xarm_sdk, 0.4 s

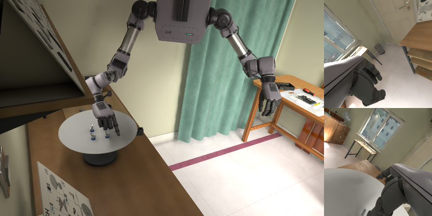R 585 -278 197, 23 19 -95, 73 61 30, 70, tips 15 -13 123, 25 101 126, 5 44 74, -11 40 66, -27 38 59. L 461 420 307, 0 0 -100, -98 -20 0, 23, tips 15 -28 124, 22 -66 125, 5 -65 125, -11 -40 66, -27 -38 60. Base. Camera 1473 -64 857, -87 1 -50, -5 99 9
right.set_servo_cartesian([585.0, -277.9, 196.8, 162.6, -0.1, 130.0])
right.set_gripper_position(618)
right.move_thumb(15.2, -12.5, 122.9)
right.move_index(25.5, 101.0, 125.8)
right.move_middle(5.0, 43.5, 73.9)
right.move_ring(-11.3, 40.3, 65.8)
right.move_little(-27.0, 37.6, 59.5)
left.set_servo_cartesian([461.3, 419.6, 307.3, -179.9, 0.1, -78.7])
left.set_gripper_position(203)
left.move_thumb(15.2, -27.9, 123.8)
left.move_index(22.2, -66.2, 125.1)
left.move_middle(5.0, -65.5, 125.2)
left.move_ring(-11.3, -39.9, 65.9)
left.move_little(-27.0, -37.6, 59.6)
base.move(0.0, 0.0, 0.0)

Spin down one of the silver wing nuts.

right.set_servo_cartesian([599.7, -281.7, 187.5, 162.6, -0.1, 130.0])
right.move_thumb(15.2, -12.7, 123.1)
right.move_index(26.1, 104.5, 124.2)
right.move_middle(5.0, 43.5, 74.0)
right.move_ring(-11.6, 40.4, 65.0)
right.move_little(-27.1, 37.7, 59.0)
left.set_servo_cartesian([461.4, 419.3, 307.2, -179.9, 0.1, -78.7])
left.set_gripper_position(204)
left.move_thumb(15.2, -28.0, 124.2)
left.move_index(22.2, -66.0, 125.1)
left.move_middle(5.0, -65.4, 125.2)
left.move_ring(-11.5, -39.8, 65.7)
left.move_little(-27.1, -37.8, 60.0)
